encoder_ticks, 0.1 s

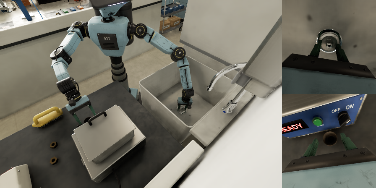R joints 82 5 -75 47 -102 60 -6, 672 12 912, 40 41 -82, 71 -70 0, 74. L joints 32 67 -75 53 98 -47 -20, 302 628 571, 0 0 -100, 0 -100 0, 46. Torso joints 205. Camera 1006 361 1554, -64 -9 -76, -12 99 -2
2982,2110,1190,2580,893,2728,1976,74,2415,2814,1196,2656,3166,1517,1819,46,205

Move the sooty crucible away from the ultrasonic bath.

2972,2070,1191,2508,896,2705,1939,74,2415,2814,1196,2656,3166,1517,1818,46,205
